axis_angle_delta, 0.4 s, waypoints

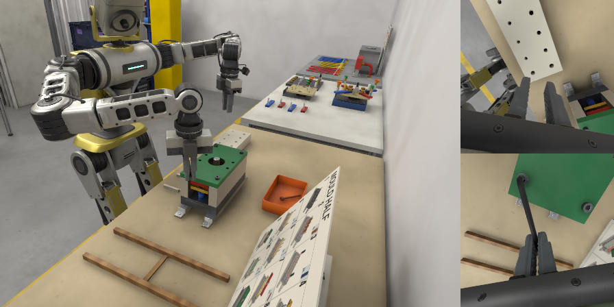R 511 -238 1013, 2 1 -100, 78 63 2, 5. L 391 182 1051, 0 0 -100, 85 -53 0, 22. Base. Camera 889 -780 1436, -39 79 -47, 88 47 6

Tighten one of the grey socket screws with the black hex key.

right position: -3.0 -1.5 0.0; rotation: -0.03 0.08 -1.00 15.2; gripper: 0.0
left position: -0.2 -0.1 0.1; rotation: 0.48 -0.87 -0.02 0.2
base: 0.0 0.0 0.0
